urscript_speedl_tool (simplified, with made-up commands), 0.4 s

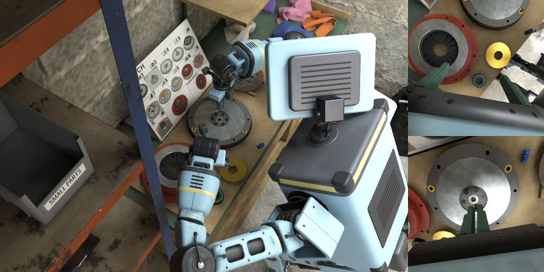R 65 1121 922, 1 100 0, 54 0 84, 7. L 12 1064 629, 4 94 34, 99 0 -11, 110. Base. Camera 1237, 0 82 57, 100 0 0

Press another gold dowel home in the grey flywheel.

right: speedl(in_tool([0.086, -0.182, 0.007, 0.00, 0.00, 0.00]), a=5)
right: rq_move(255)
left: speedl(in_tool([0.000, 0.000, 0.000, 0.00, 0.00, 0.00]), a=5)
left: rq_move(0)
set_base([0.000, 0.000, 0.000])
